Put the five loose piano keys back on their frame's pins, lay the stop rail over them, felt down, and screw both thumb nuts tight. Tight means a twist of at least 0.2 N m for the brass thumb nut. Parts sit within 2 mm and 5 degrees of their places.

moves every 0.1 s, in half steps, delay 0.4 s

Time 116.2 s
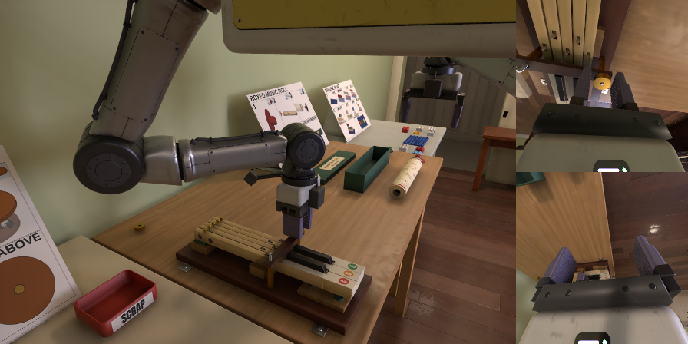C522 R600548444500600500584500446094e628523370 L520592400500600500544500590034e442543377

hold
hold
L500500500500502500497
hold
hold
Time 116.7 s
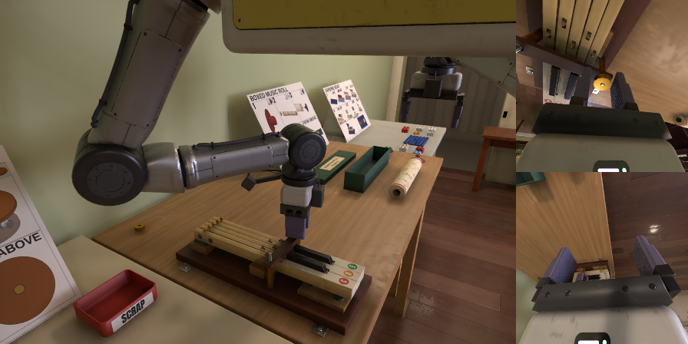C522 R600548444500600500584500446094e628523370 L520593400500600500530500595034e444544372

hold
hold
L500500500500500500497
hold
L500500500500500500497
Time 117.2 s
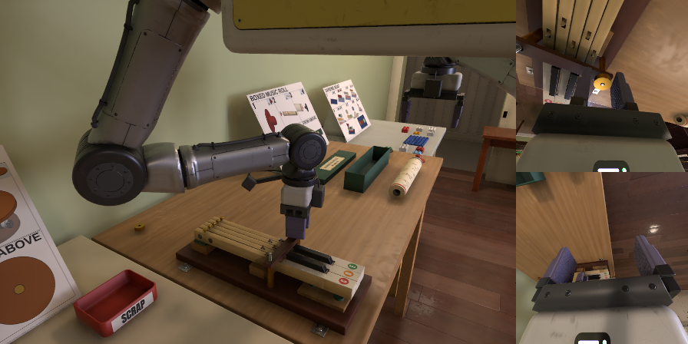C522 R600548444500600500584500446094e628523370 L520593400500600500531500595031e444544372

hold
L500500500498500499497
hold
hold
L498500499500502500500
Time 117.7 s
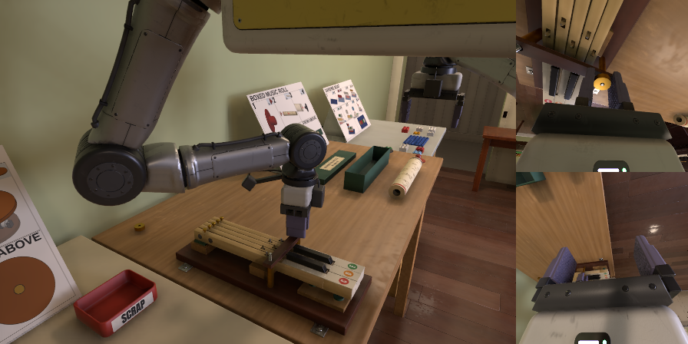C522 R600548444500600500584500446094e628523370 L520593400500600500531500595025e444544372

L498500499500518500500
L500500500500538500500e489492540
L500500500500562500500
L500500500500578500500
L500500500500588500500e488480576
L500500500500590500500
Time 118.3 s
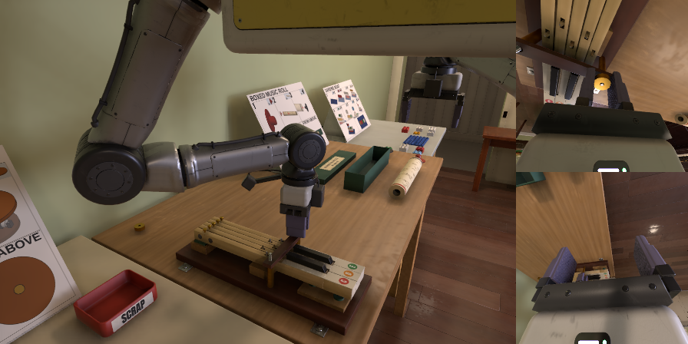C522 R600548444500600500584500446094e628523370 L520593400500600500539500592024e442544376

L500500500500590500500
L500500500500590500500
L500500500500586500500e502478564
L500500500500580500500
L500500500500566500500
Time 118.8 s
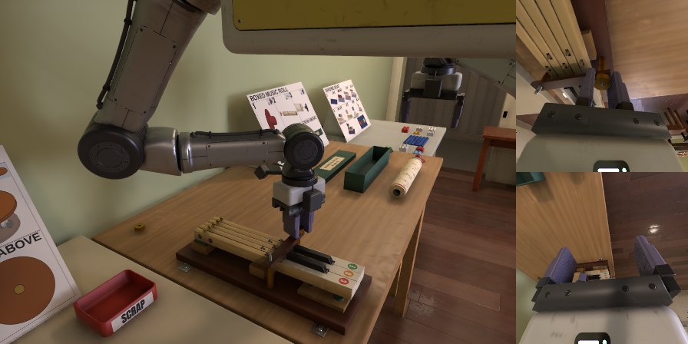C522 R600548444500600500584500446094e628524370 L520593400500600500590500544024e439539394

L500500500500548500500
L500500500500526500500
hold
hold
L500500500500516500500
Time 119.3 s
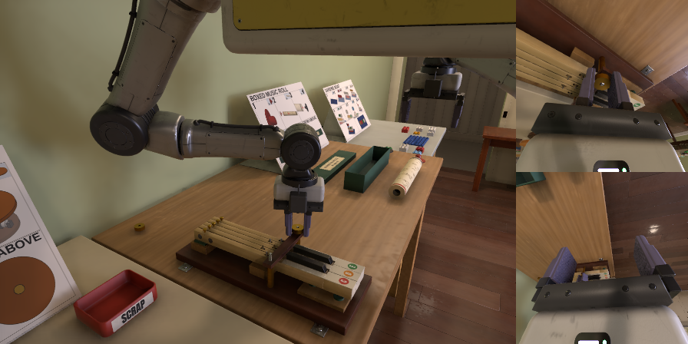C522 R600548444500600500584500446094e628524370 L520593400500600500597500476024e440534406

L500500500500538500500
L500500500500562500500
L500500500500580500500
L500500500500588500500
L500500500499590502500
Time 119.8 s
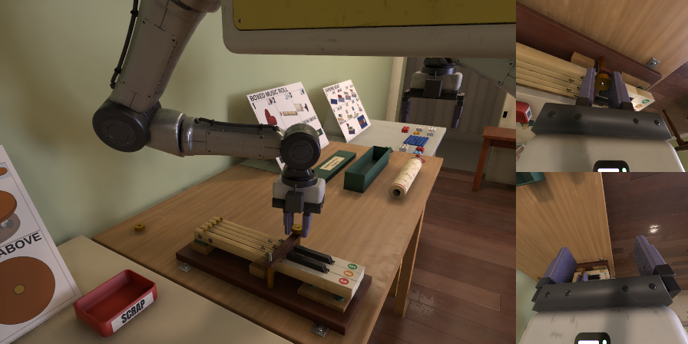C522 R600548444500600500584500446094e628524370 L520593400500600500592500462024e440533409

L500500500499590502500
L500500500500590500500e517480542
L500500500500586500500
L500500500500580500500
L500500500500566500500
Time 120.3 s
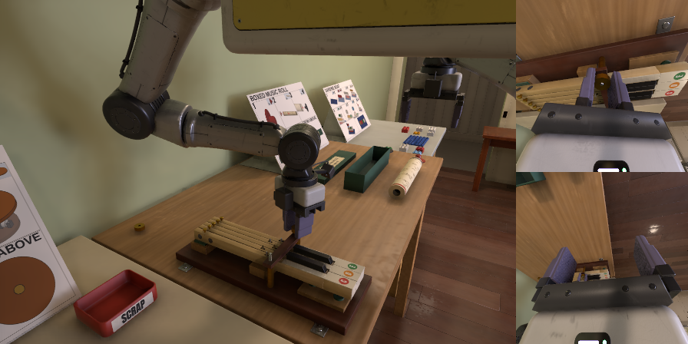C522 R600548444500600500584500446094e628524370 L520593400500600500544500410024e443529419

L501500498500548500500
L501500498500526500500
hold
hold
L501500498500518500500
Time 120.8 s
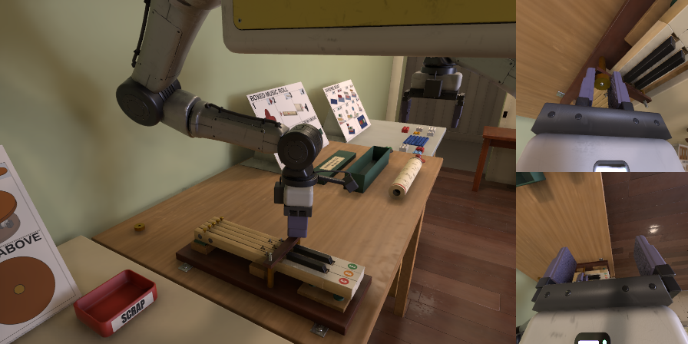C522 R600548444500600500584500446094e628523370 L520593400500600500477500403024e446526426

L501500498500538500500
L501500498498562499500
L501500498498578499500
L501498498500588500500
L501498498500590500500
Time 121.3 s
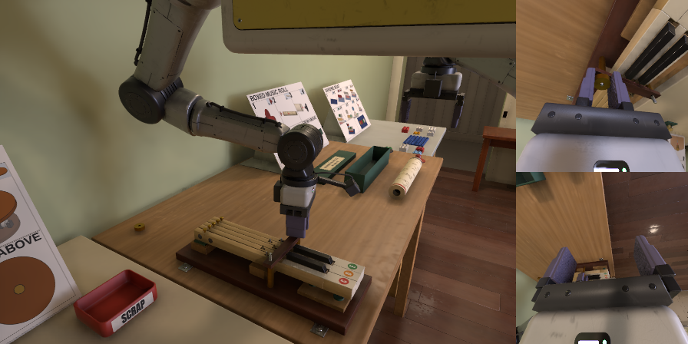C522 R600548444500600500584500446094e628523370 L520593400499600500462500408024e447525428

L501498498500590500500
L501498498500590500500e525480533
L501498498500586500500
L501498498500580500500
L501498498500566500500
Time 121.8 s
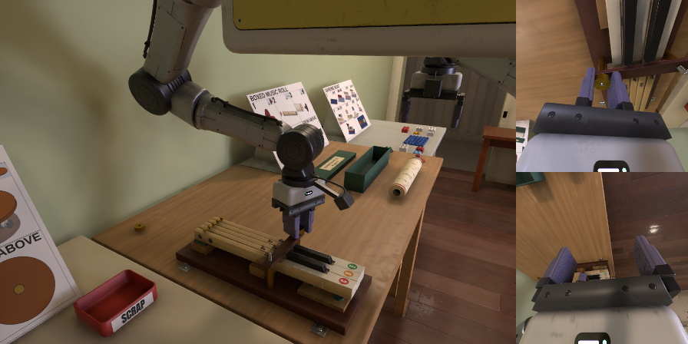C522 R600548444500600500584500446094e628523370 L520593400500600500410500456024e451521435

L501498498500548500500
L501498498500526500500
hold
hold
L501500498497518501500
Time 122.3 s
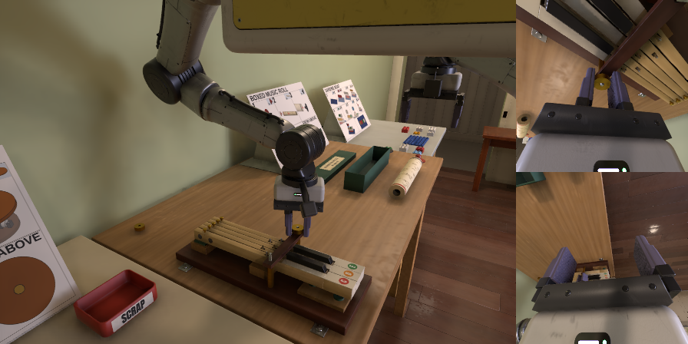C522 R600548444500600500584500446094e628523370 L520593400500600501403500523024e456517441

L501500498497538501500
L500500500500562500500
L500498500500578500500
L500498500500588500500
L501498498500590500500
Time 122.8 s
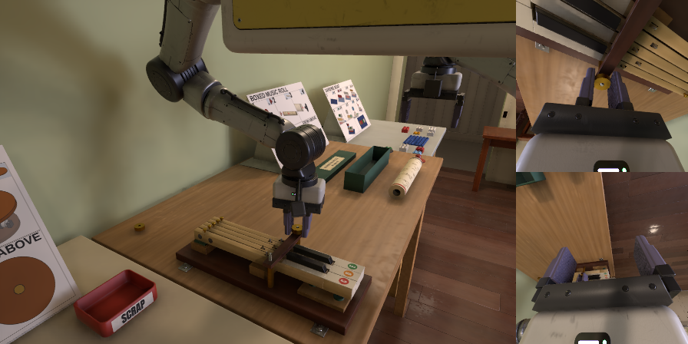C522 R600548444500600500584500446094e628523370 L520593400499600500408500539024e458516442

L501498498500590500500
L501498498498588499500
L501498498498586499500
L501498498500580500500
L501498498500566500500
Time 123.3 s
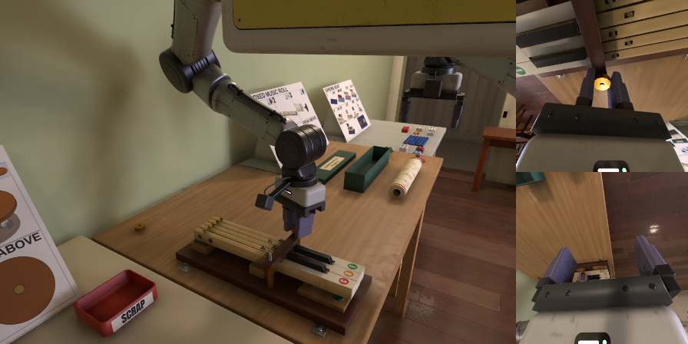C522 R600548444500600500584500446094e628523370 L520593400500600501456499590024e465512449

L501498498500548500500
L500498500500526500500
hold
hold
L500498500500500500510
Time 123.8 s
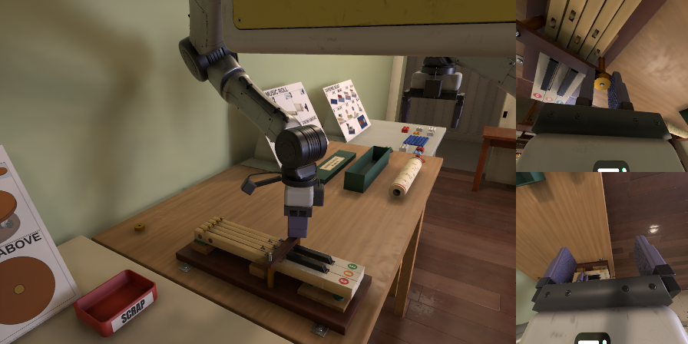C522 R600548444500600500584500446094e628523370 L520593400500600500523500597024e474507454

hold
hold
hold
L500500500
hold
L500500500500496500500
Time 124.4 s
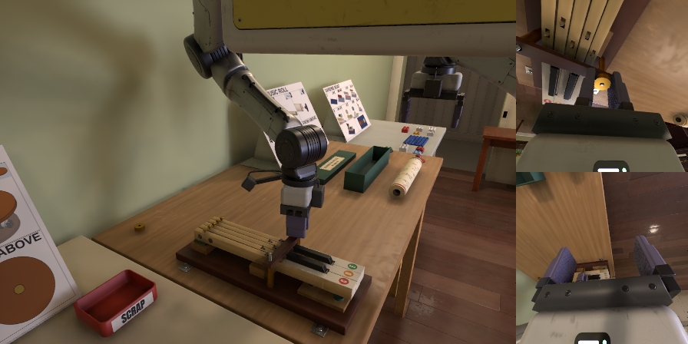C522 R600548444500600500584500446094e628523370 L520593400500600500530500595030e475506454

L500500500500478500500
L500500500500456500500
L498500499500426500500
L500500500500404500500
L498500499500394500500
L500502500500392500500
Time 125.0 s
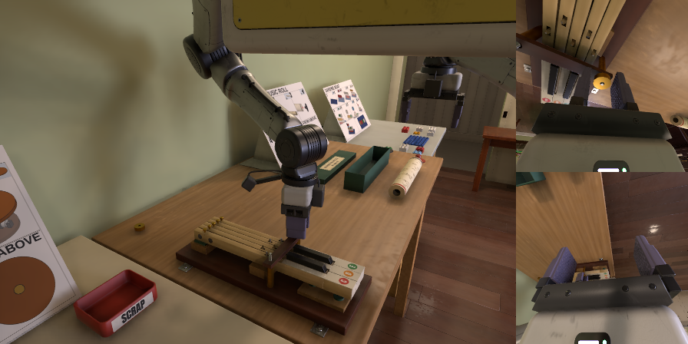C522 R600548444500600500584500446094e628523370 L521593400500600500520500598034e472507453

L500500500500392500500
L500500500500392500500
L500500500502392501500
L500502500502392501500
L500500500502392501500e472520472
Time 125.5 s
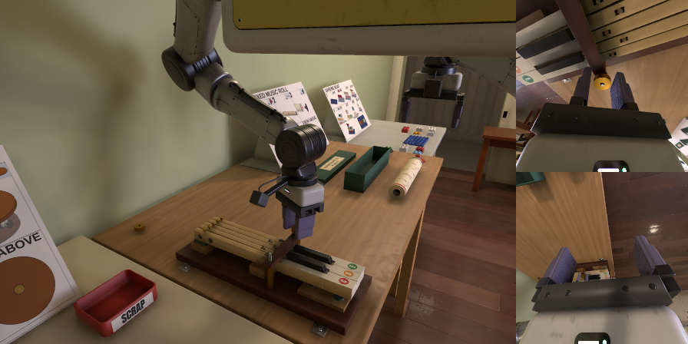C522 R600548444500600500584500446094e628523370 L520593400500600500438500579034e461514445

L500500500501392498500
L500500500501392498500
L500500500500392500500
L500500500500392500500
L500500500500390500500
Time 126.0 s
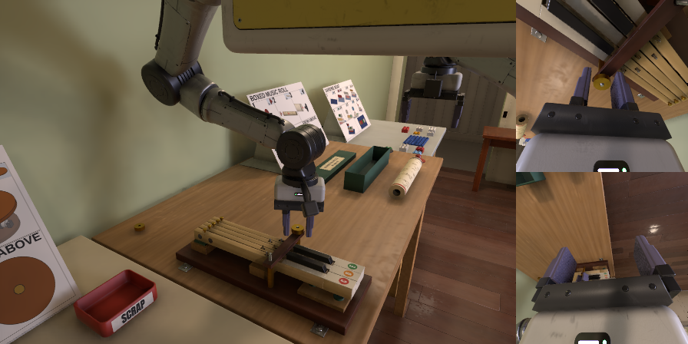C522 R600548444500600500584500446094e628524370 L520593400499600500400499493034e453520437

L500500500500392500500
L500500500500392500500e484518468
L500500500502392501500
L500500500502392501500
L501500498500392500500
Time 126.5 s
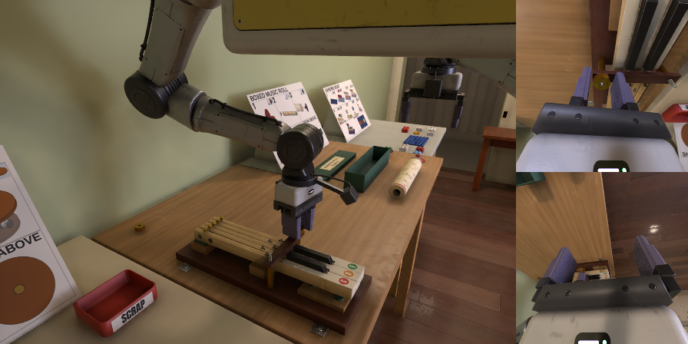C522 R600548444500600500584500446094e628524370 L520593400500600499450499413034e446525427

L501500498500392500500
L500500500500390500500
L500500500500392500500
L500500500502392501500e490520450
L500500500502392501500
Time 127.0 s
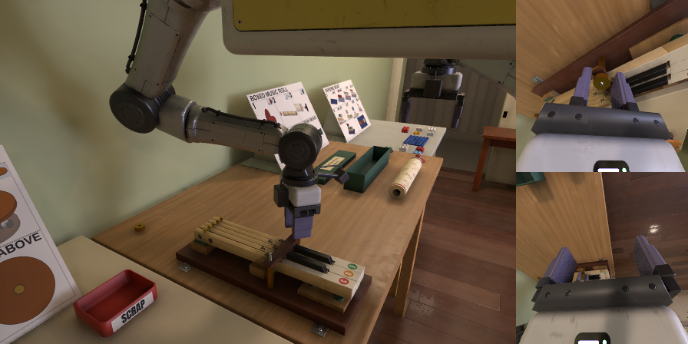C522 R600548444500600500584500446094e628524370 L520593400500600499543500410034e442530417

L500500500500392500500
L500502500501392498500
L500502500502392501500
L501500498502392501500e504524426
L501500498500396500500
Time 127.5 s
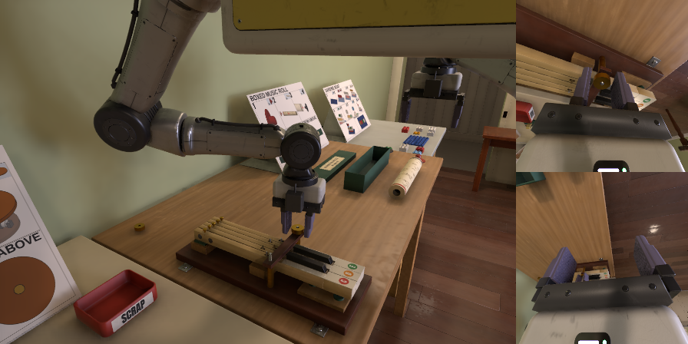C522 R600548444500600500584500446094e628524370 L520593400500600499599500485034e440536402

L500500500500402500500
L500500500502420501500
L500500500502440501500
L500500500502458501500e507508467
L500502500500470500500
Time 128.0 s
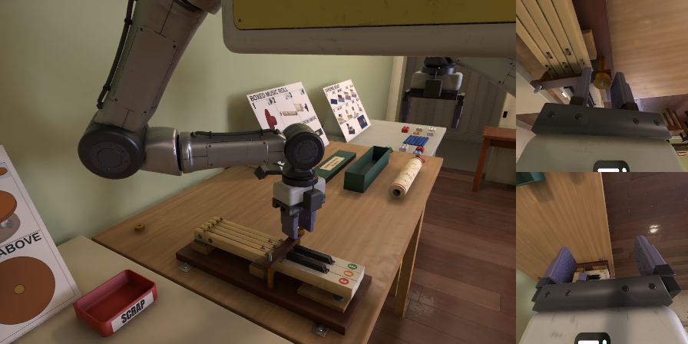C522 R600548444500600500584500446094e628523370 L520593400500600499569500572034e441542383

L500502500500484500500
hold
hold
hold
L502498501500500500497
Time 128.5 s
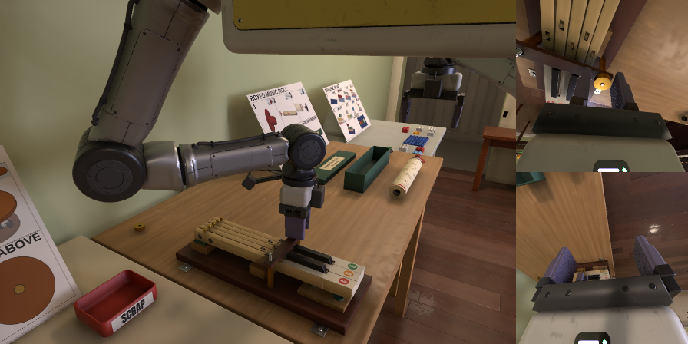C522 R600548444500600500584500446094e628524370 L520593400500600500531500595034e443544373

hold
L500500500
L500500500500500500497
hold
L500500500501500498497
hold
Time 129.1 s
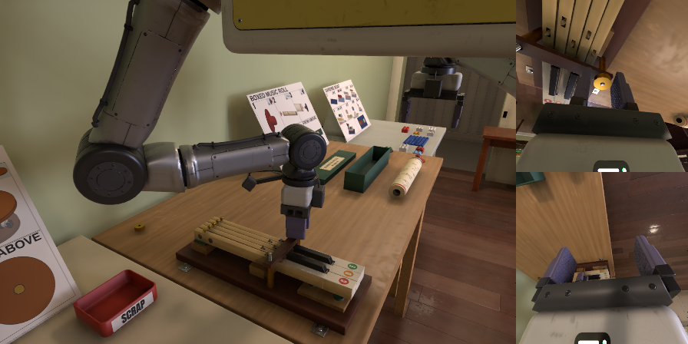C522 R600548444500600500584500446094e628524370 L521593400500600500530500595031e443544373

L498500499500500500497
L500500500
hold
L500500500500510500500
L500500500500526500500
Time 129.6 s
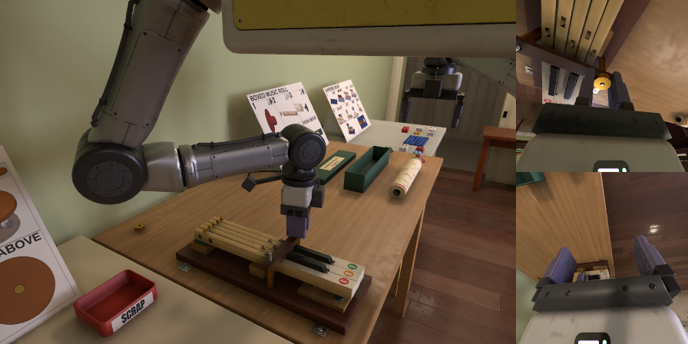C522 R600548444500600500584500446094e628524370 L521593400500600500530500595024e443544373

L500500500500546500500
L500500500500568500500
L498500499500580500500e486482573
L498500499500580500508
L500500500500570500500
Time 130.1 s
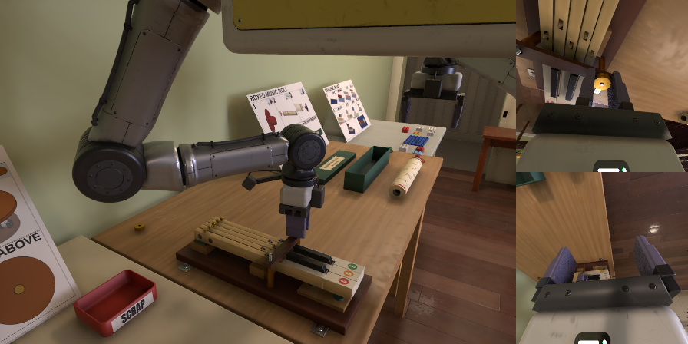C522 R600548444500600500584500446094e628524370 L521593400500600500541500591024e442543377

L501500498500554500500
L500500500500534500500
L500500500500516500500
hold
L500500500500500500508
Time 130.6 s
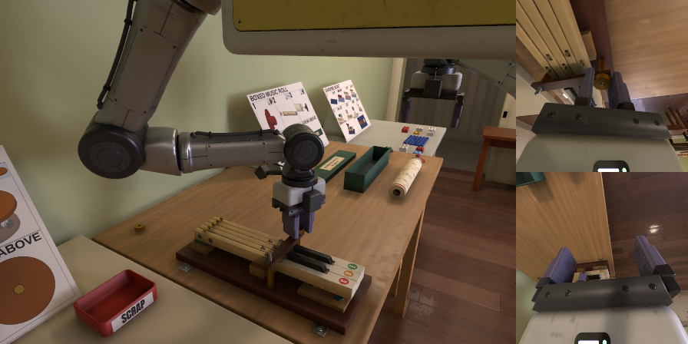C522 R600548444500600500584500446094e628524371 L521593400500600501588500548026e439539392

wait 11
L500500500500502500505
L500500500500504500500
L500500500500508500500
L500500500500512500500
L500500500500514500500
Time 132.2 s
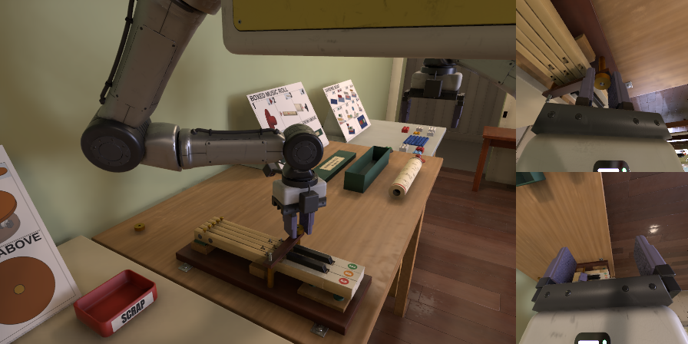C522 R600548444500600500584500446094e628524370 L520593400500600500593500538024e439539394

L500500500500514500500
L499500502500512500500
L499500502500508500500
hold
hold
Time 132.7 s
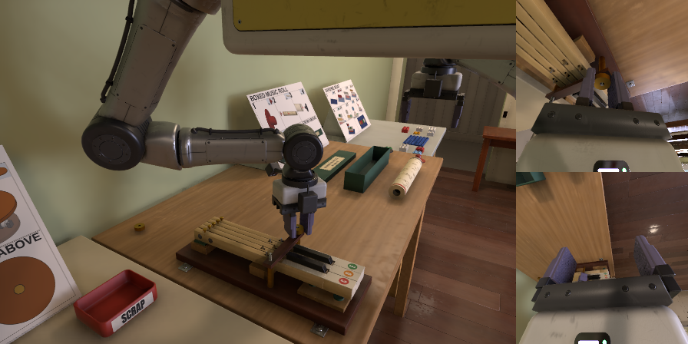C522 R600548444500600500584500446094e628524370 L521593400500600500596500530024e439538396

hold
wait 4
L499500502500504500500
L499500502500506500500
L499500502500508500500
hold
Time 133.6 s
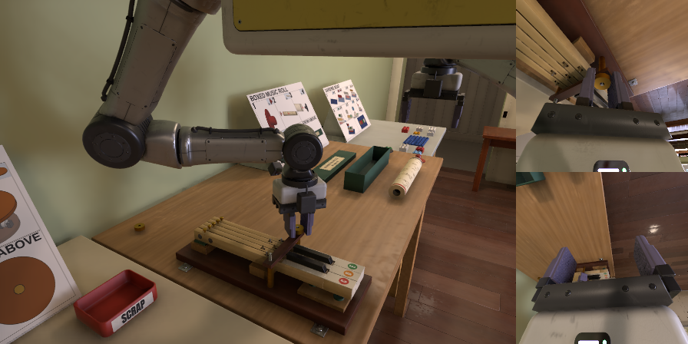C522 R600548444500600500584500446094e628524370 L520593400500600500597500525024e439538396

L499500502500504500500
hold
hold
hold
hold
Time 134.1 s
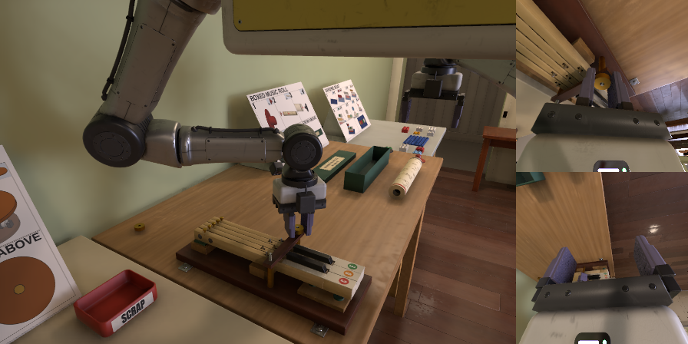C522 R600548444500600500584500446094e628524370 L520593400500600500598500522024e439538397

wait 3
L500500500500502500515
L500500500500502500510
hold
hold
L500500500
Le502498508
hold
hold
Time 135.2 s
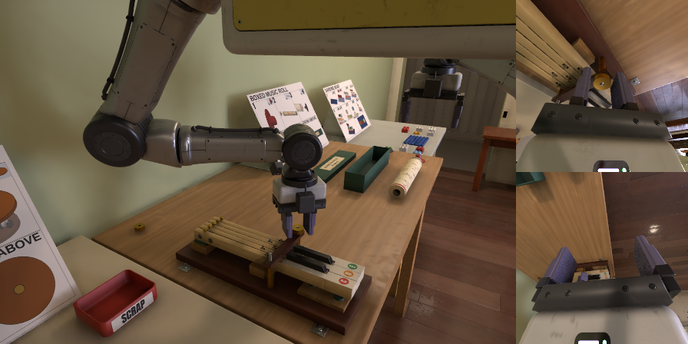C522 R600548444500600500584500446094e628524370 L520593400500600500598500521039e439538397

hold
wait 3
L500488500500500500506
L498476499
L491466504500498500500
L479466509500494500500
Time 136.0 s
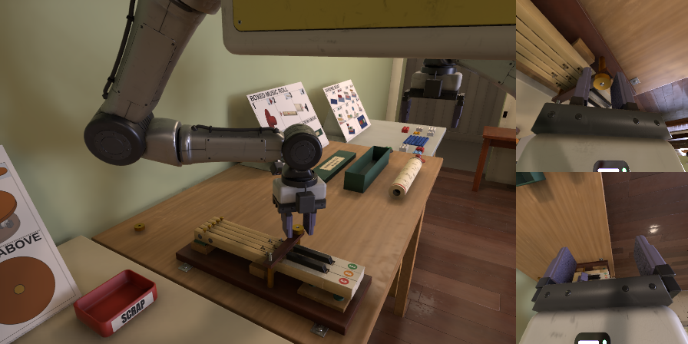C522 R600548444500600500584500446094e628524371 L520593400500600500598500521034e439537398

L459480515499486502500
L439496522499480502500
L427506527500478500500
L425506526500478500500
L427508527500478500500e445430512
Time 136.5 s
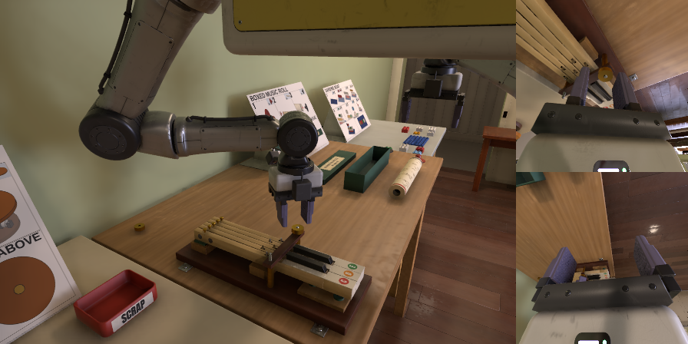C522 R600548444500600500584500446094e628524371 L516586401500600500597500525040e435533399

L427508527500478500500e450428515
L427506527502478501500e453426517
L425506526500476500500
L427506527500476500500
L428506528500478500500
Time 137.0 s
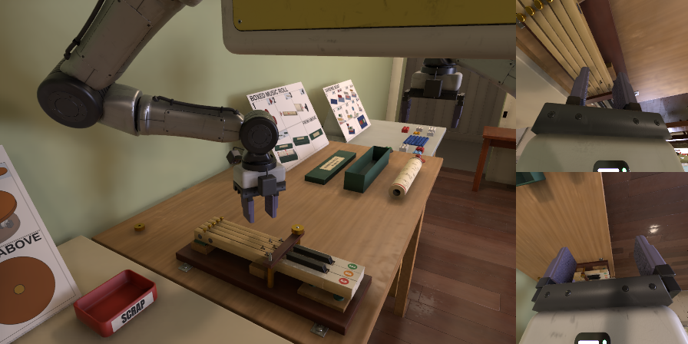C522 R600548444500600500584500446094e628524370 L497588408500600500590500544040e420517401

L427506527500478500500
L425508526500478500500
L427508527500478500500
L428506528500478500500
L427506529502478501500
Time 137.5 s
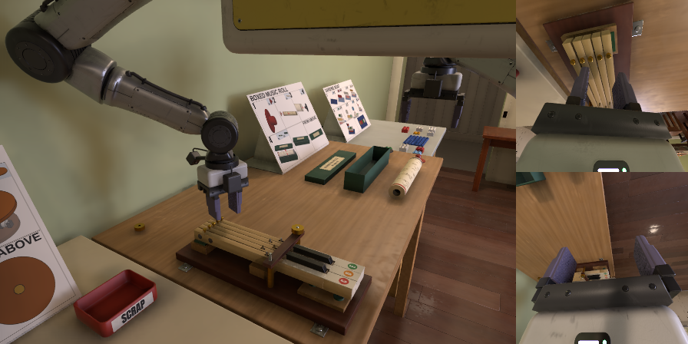C522 R600548444500600500584500446094e628524370 L478589415500600500579500562040e411497406

L427506527502478501500
L427506527500478500500e521436559
L427506527500478500500e528442563
L427506529500478500500
L430512524499480502500
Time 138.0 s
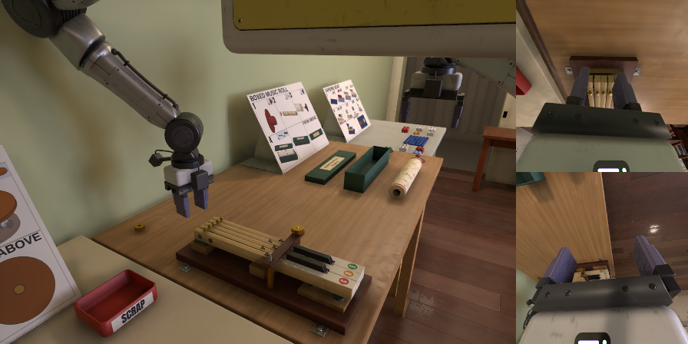C522 R600548444500600500584500446094e628524370 L459591422500600501565499576040e410480415

L433524524499486502500
L438536524500492500500
L441544526500494500500e486534469
L443544527500494500500
L453538526
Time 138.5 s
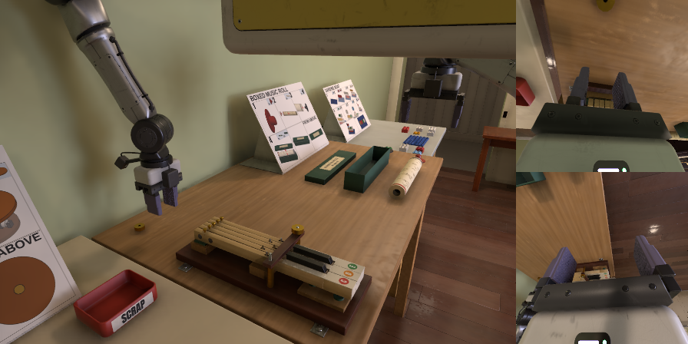C522 R600548444500600500584500446094e628524370 L440594428500600500550500586040e414471425

L459530518500498500500
L471522513502498501500
L483514509
L491506504
L496502502
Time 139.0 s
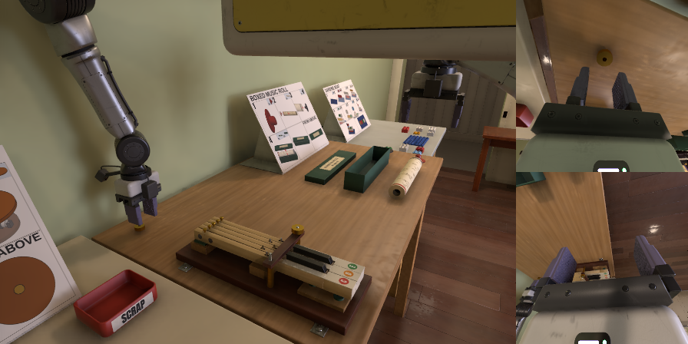C522 R600548444500600500584500446094e628524371 L427604434500600500547500588040e411480418

hold
hold
hold
hold
hold
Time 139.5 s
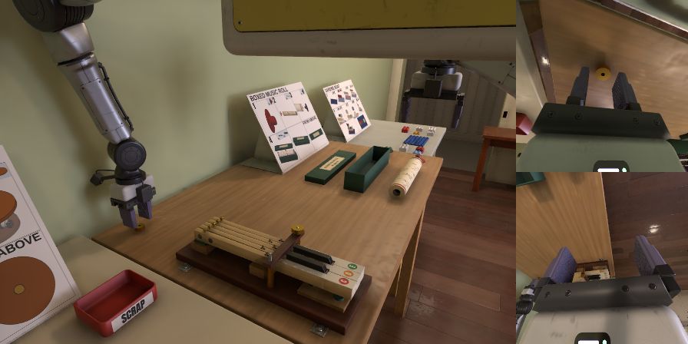C522 R600548444500600500584500446094e628524371 L424606435500600501546500589040e411482417

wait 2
L500504500
L500508500
L502514501
L502520501
L502520501
L500518500
L500512500
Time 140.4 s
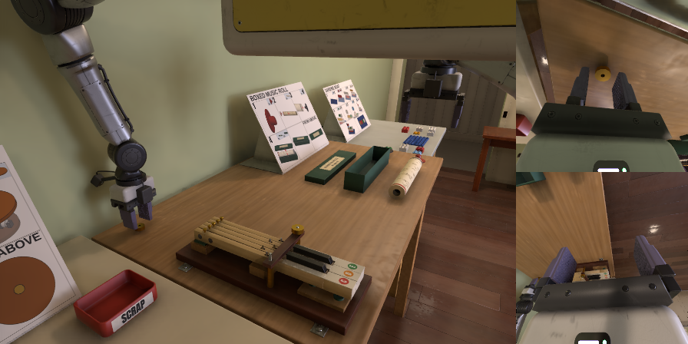C522 R600548444500600500584500446094e628524371 L424608435500600501546500589040e411484416

L502508501
hold
hold
hold
L499500502500500500496
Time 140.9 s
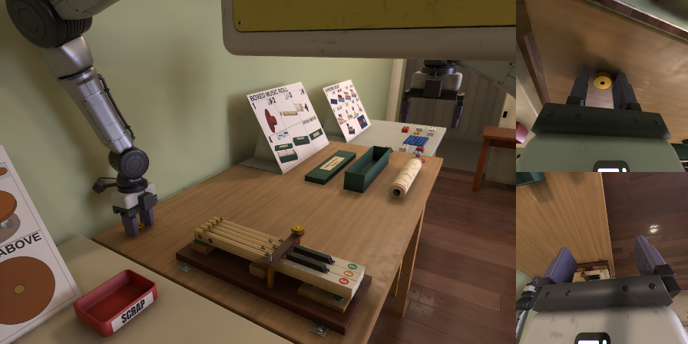C522 R600548444500600500584500446094e628524371 L425612435500600501546500589040e411488413

hold
hold
hold
L500500500500500500496
hold
L500500500500500500496
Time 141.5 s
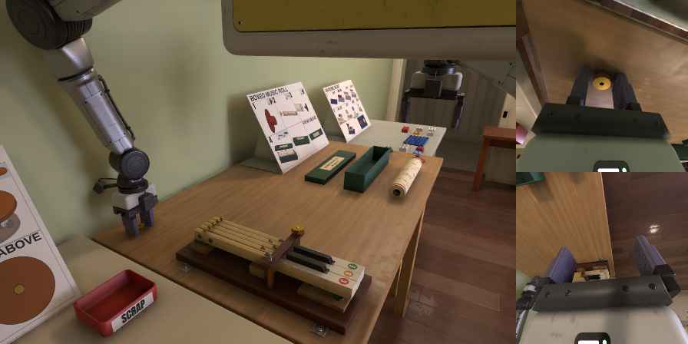C522 R600548444500600500584500446094e628524371 L425612436500600501546500589036e411489413

hold
L500500500500500500496
hold
L500500500500500500496
hold
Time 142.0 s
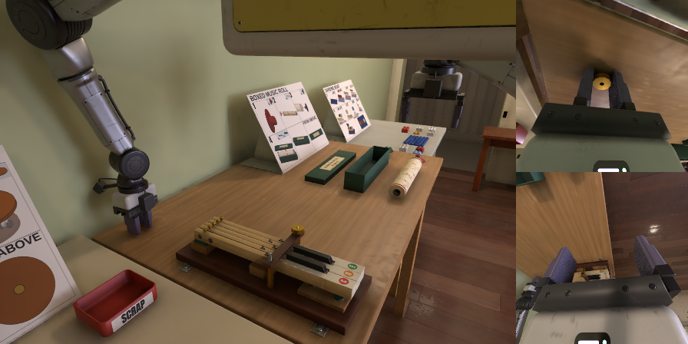C522 R600548444500600500584500446094e628524371 L425612436500600501546500589028e411489413

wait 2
L502488497
L506474494
L512456491
L520448486
L536448474
L549456464498498499500
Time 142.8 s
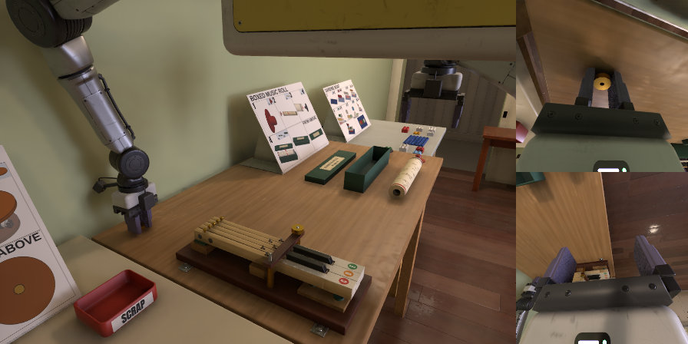C522 R600548444500600500584500446094e628524371 L425610435500600501546500589025e411486414

L558462455
L559464454500496500500
L559466454500496500500
L558468453
L560468452
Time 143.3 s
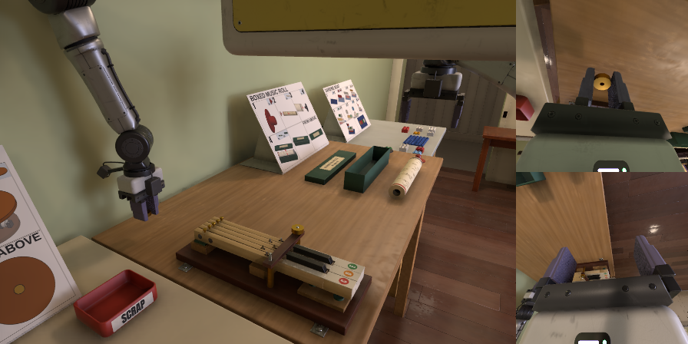C522 R600548444500600500584500446094e628524371 L435598428500600500546500589025e413473423

L562472453500498500500
L562480453
L565488452498496499500
L568494451
L570496451500498500500
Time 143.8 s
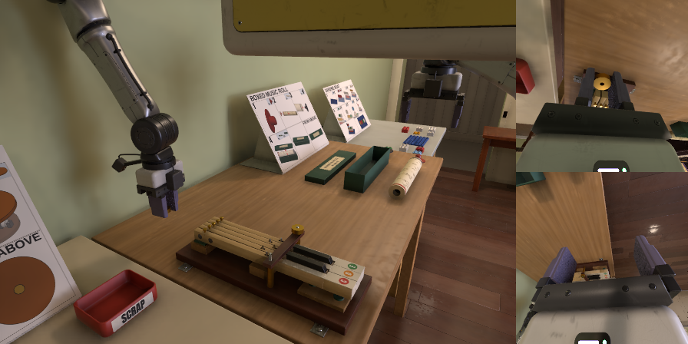C522 R600548444500600500584500446094e628524371 L451589416500600501544500590025e414471425

L570498451e485576438
L569498450500498500500
L569498452
L570500448e501594410
L570498448501498498500e508596398
